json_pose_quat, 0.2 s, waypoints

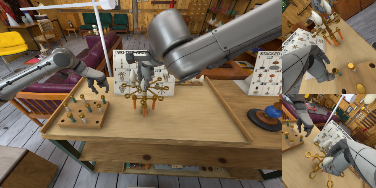R 496 5 1065, -1 1 -100, 96 29 0, 26, tips 15 29 134, 26 71 135, 7 72 135, -11 47 60. L 582 246 938, 0 0 -100, -26 97 0, 21, tips 14 -25 135, 16 -78 136, 7 -47 80, -11 -44 71. Base. Camera 138 5 1334, 74 3 -67, 4 -100 0
{"right": {"position": [0.496, 0.005, 1.065], "rotation": [0.004, -0.595, -0.803, -0.001], "gripper": 0.026, "thumb": [0.015, 0.029, 0.134], "index": [0.026, 0.071, 0.135], "middle": [0.007, 0.072, 0.135], "ring": [-0.011, 0.047, 0.060]}, "left": {"position": [0.582, 0.246, 0.938], "rotation": [0.000, 0.130, -0.992, -0.001], "gripper": 0.021, "thumb": [0.014, -0.025, 0.135], "index": [0.016, -0.078, 0.136], "middle": [0.007, -0.047, 0.080], "ring": [-0.011, -0.044, 0.071]}, "base": [0.000, 0.000, 0.000]}

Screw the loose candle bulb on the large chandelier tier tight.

{"right": {"position": [0.496, 0.006, 1.064], "rotation": [0.001, -0.761, -0.648, 0.003], "gripper": 0.011, "thumb": [0.016, 0.050, 0.128], "index": [0.024, 0.062, 0.132], "middle": [0.006, 0.061, 0.131], "ring": [-0.011, 0.046, 0.061]}, "left": {"rotation": [0.000, 0.130, -0.992, 0.000], "index": [0.016, -0.077, 0.136], "middle": [0.007, -0.047, 0.079]}}
